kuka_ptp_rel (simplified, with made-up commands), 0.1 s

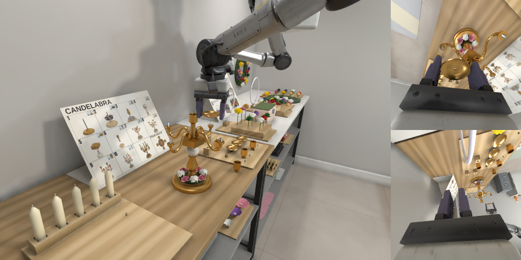R joints -38 23 12 140 52 -79 -49, 222 -255 300, 28 49 -82, -86 50 0, 15. L joints 17 79 -57 124 56 -66 -54, 295 394 280, 0 0 -100, 97 -22 0, 57. Torso joints 633. Base. Camera 333 1071 473, 1 -94 -34, -100 -2 2

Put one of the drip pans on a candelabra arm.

L: PTP_REL {A1 1.42, A2 -1.76, A3 0.54, A4 -3.41, A5 1.34, A6 -0.85, A7 -2.75}
L: GRIP(50.9)
